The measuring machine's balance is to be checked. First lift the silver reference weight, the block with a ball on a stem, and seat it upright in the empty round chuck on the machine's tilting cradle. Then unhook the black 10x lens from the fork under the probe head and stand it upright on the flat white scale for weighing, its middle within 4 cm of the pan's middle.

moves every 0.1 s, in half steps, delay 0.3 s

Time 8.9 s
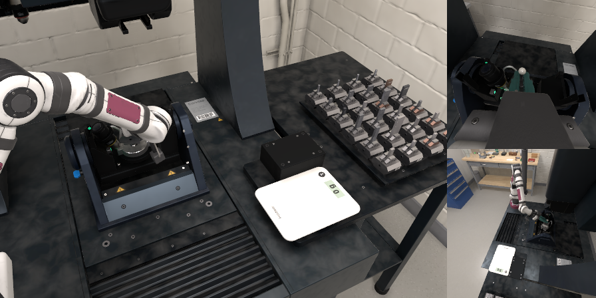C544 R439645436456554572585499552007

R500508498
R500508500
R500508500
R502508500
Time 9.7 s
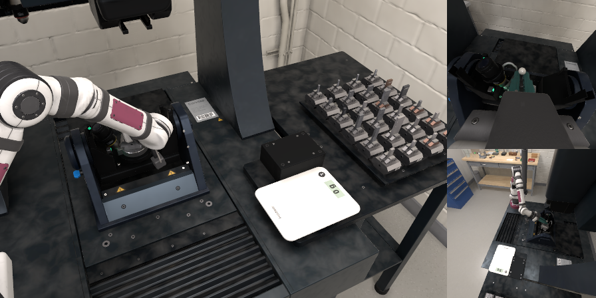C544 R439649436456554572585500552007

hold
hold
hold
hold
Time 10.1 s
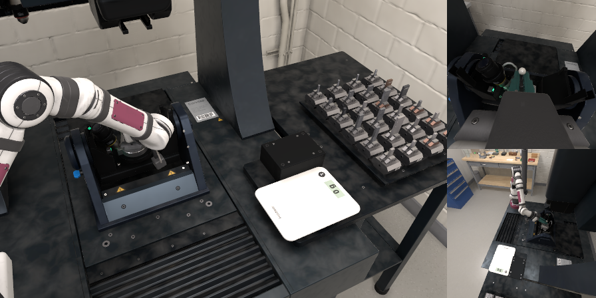C544 R439649436456554572585500553007

R500500500500500500520
hold
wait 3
R500484500498504496500
R500460498495506492517
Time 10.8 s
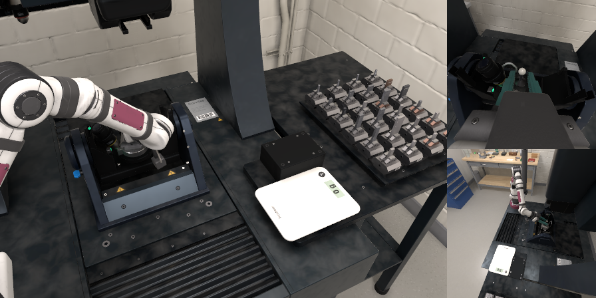C544 R439648436456554572585500553027

R498444496491512487500
R492442495488516481500
R487458491486520477500
R481480488484520477500
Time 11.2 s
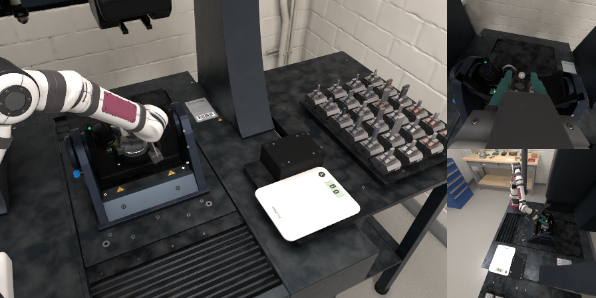C544 R439643436460557572587498550044

R477494486482520476500
R475498486482520476500
R475498488484520477500
R475496490488518479500
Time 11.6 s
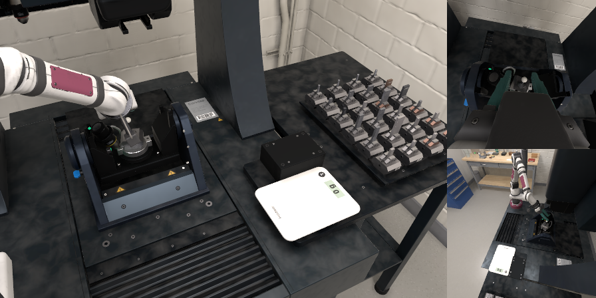C544 R436636434481570569592488537044

R479494492489516483500
R479494490489514487500
R477498490489512489500
R477498488491512489500
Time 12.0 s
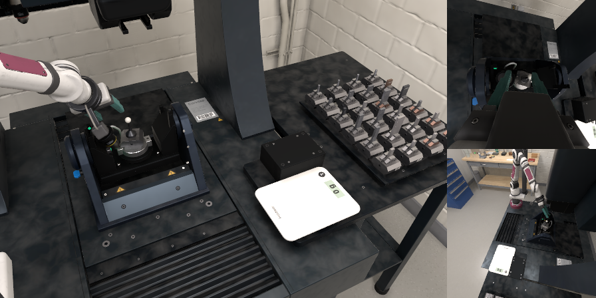C544 R431635431503578563593475526044

R477502488495510490500
R473508486
R479510490498502498500
R490504495
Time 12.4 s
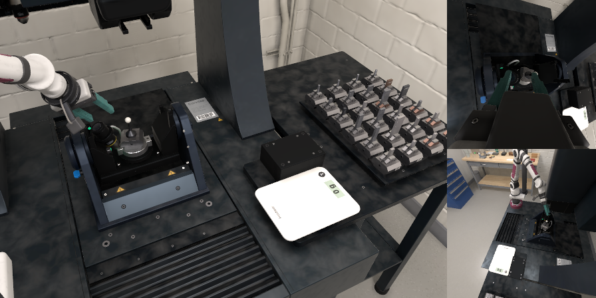C544 R426635429515581557593468520044

hold
hold
R502512500
R502524500
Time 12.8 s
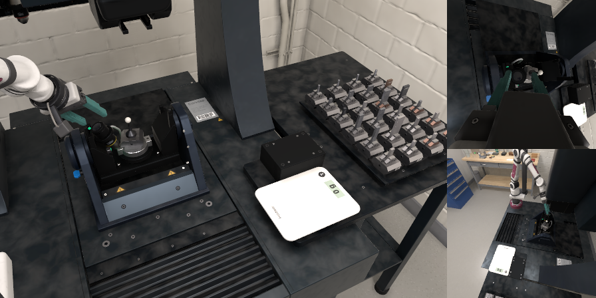C544 R423636427518581556592466519044

R502528500
R504524502
R504516504
R504512504
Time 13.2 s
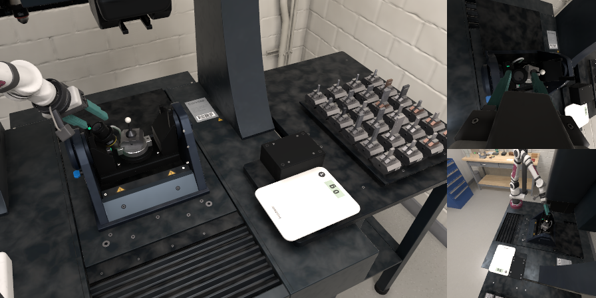C544 R423639427518581556592467519044

R504512504
R503510506
R504506504
R502502502
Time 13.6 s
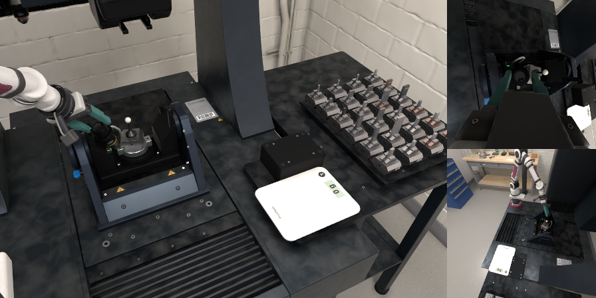C544 R424643428518581556592467519044

hold
R500500500500500500460
R500500500500500500460
R500500500500500500460
R500500500500500500490
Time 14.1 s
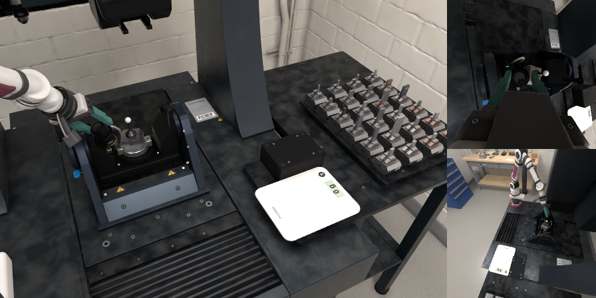C544 R424644429518581556592467519044

R500500500500500500490
R500500500500500500490
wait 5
R502476500
R506452501500502502500
R515446493499508506500
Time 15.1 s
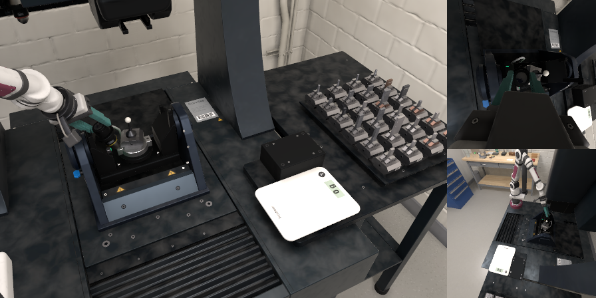C544 R424644429518581556592467519035

R526452482501514512500
R537470471500520518500
R543484464500526524500
R548490460500530526500
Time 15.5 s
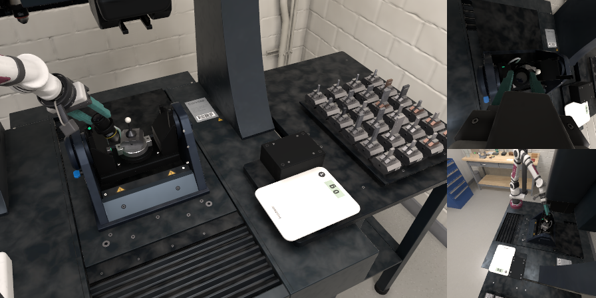C544 R426635428517582555594470515035

R552490460500530524500
R562492459498532522500
R574492460496534520500
R592496462497532514500
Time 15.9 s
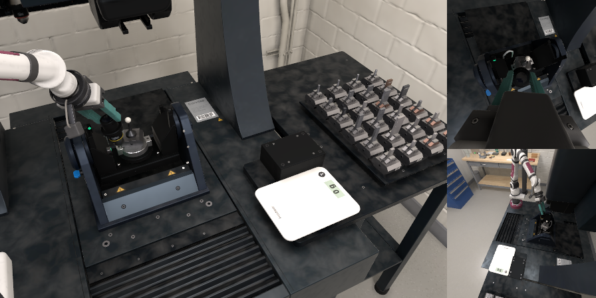C544 R435632420512585552599488497035

R608500461495530508500
R618506464494528503500
R619510468494526499500
R617514474496526500500
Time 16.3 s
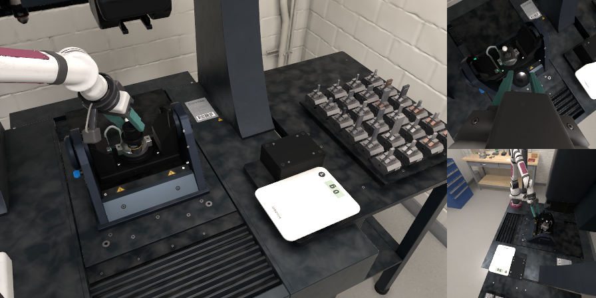C544 R452630412511587548597501476035

R616516478496528500500
R616518480496528500500
R616520480496526498500
R614524482498526498500
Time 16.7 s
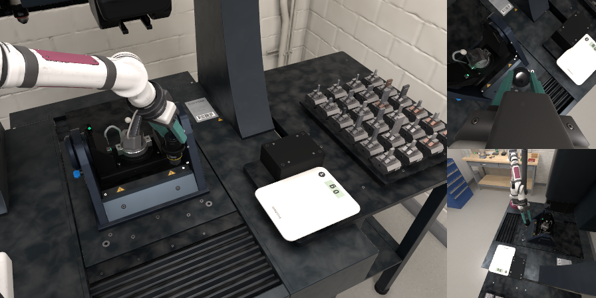C544 R477633406517589542591502458035

R614528484500526498500
R618528484500526496500
R620528484500526496500
R616528484500526498500
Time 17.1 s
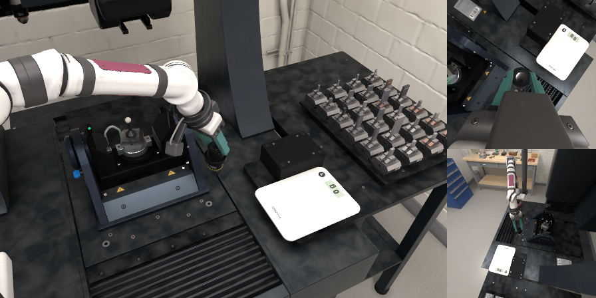C544 R501638403524590536581502442035

R612530485500526498500
R607532487500524496500
R602534487500522496500
R581540491500516496500
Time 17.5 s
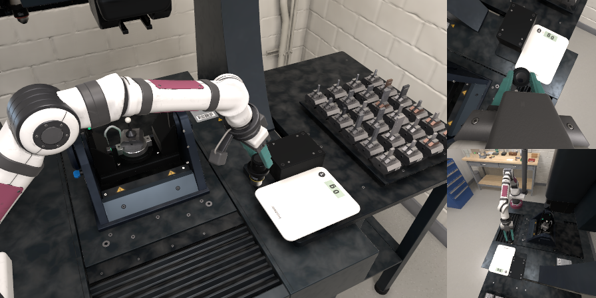C544 R525644400530590531570502428035

R560544497500510496500
R542546502
R530542503
R516526501
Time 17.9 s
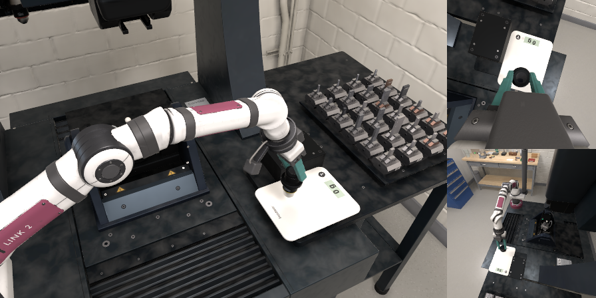C544 R544652398534590527560501420035

hold
R502500500
hold
hold
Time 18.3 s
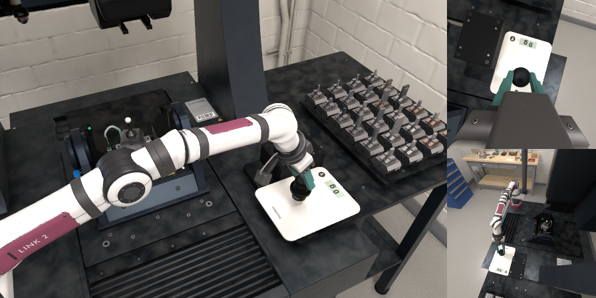C544 R549659398535590526559501419035

hold
R500502500
R498506500
R498508502
R500508502
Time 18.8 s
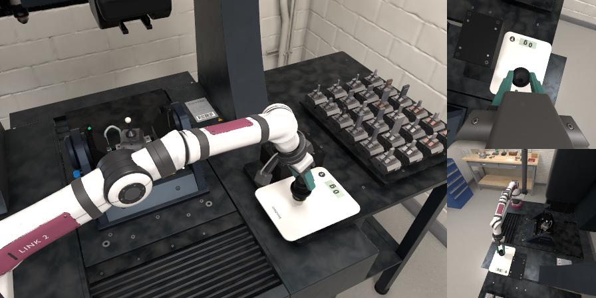C544 R549659398536590526559501419035

R500508500
R500510500
R500498500
hold
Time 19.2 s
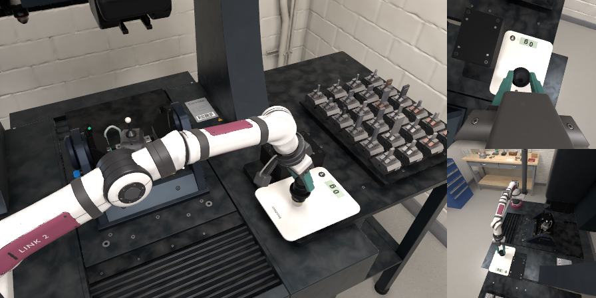C544 R549660399536590526559501419035

hold
hold
hold
hold
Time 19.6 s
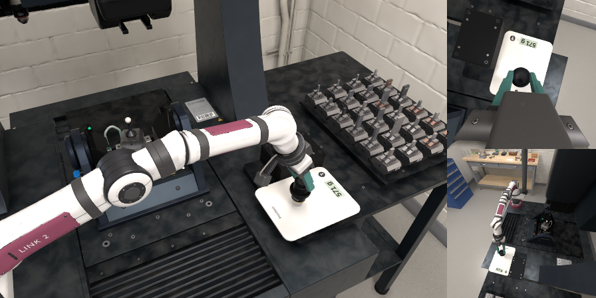C544 R549660399536590526559501419035

R500500500500500500521
hold
hold
hold
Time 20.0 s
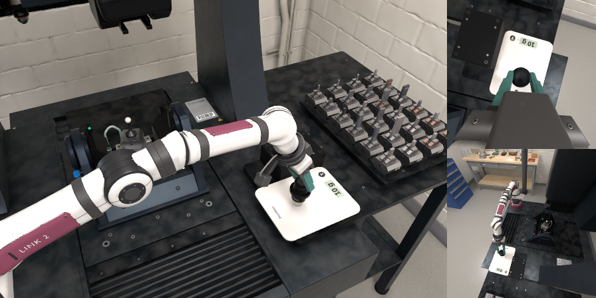C544 R549660399536590526559501419035

hold
hold
R496492496500500500524
R487474491
